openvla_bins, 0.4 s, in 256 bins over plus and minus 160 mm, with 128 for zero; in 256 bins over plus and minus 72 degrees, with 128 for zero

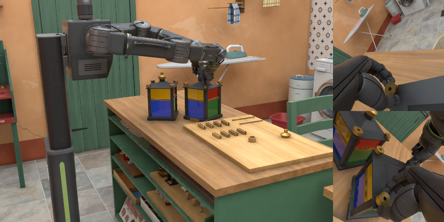R 198 -124 1866, 3 96 26, -28 -24 93, 21, tips 12 22 104, 20 56 105, 5 54 105, -8 34 55, -18 33 50. L 183 -170 2034, 3 96 26, -24 27 -93, 20, tips 12 -22 104, 20 -54 105, 6 -55 105, -8 -34 55, -18 -33 50. Base. Camera 572, -3 -96 -26

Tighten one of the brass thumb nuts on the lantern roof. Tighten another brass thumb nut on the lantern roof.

126 128 127 130 197 147 7 129 131 127 128 126 127 128 127 127 128 128 125 129 129 125 127 128 128 129 197 147 11 127 124 126 127 131 127 128 130 127 128 128 125 129 128 125 128 128 128
